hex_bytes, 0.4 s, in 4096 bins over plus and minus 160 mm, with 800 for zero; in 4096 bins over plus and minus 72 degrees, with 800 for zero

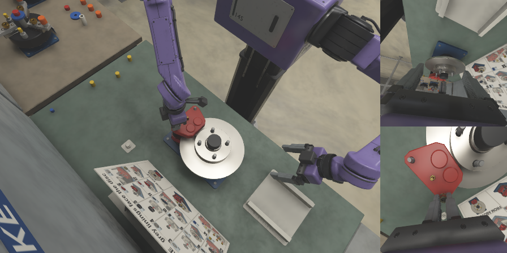R -19 737 367, 0 100 0, 33 0 -94, 16. L 319 689 219, -55 77 33, -51 0 -86, 94. Base. Camera 888, 4 90 44, 100 -5 0

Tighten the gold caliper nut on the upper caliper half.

7FE7FB8018008018F7E3A800800800800800800002800800800
